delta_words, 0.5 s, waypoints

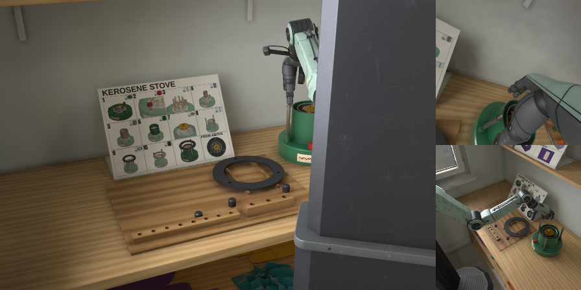R 227 486 1500, 1 100 4, 11 -4 99, 115, tips 20 -12 148, 31 126 149, 8 124 150, -14 48 80. Base. Camera 721, -1 41 91, 100 2 0

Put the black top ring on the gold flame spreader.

R left 19 up 22 near 36 tipaway 0 close 18t500514501i500490501m500491500r500500500 B500500500
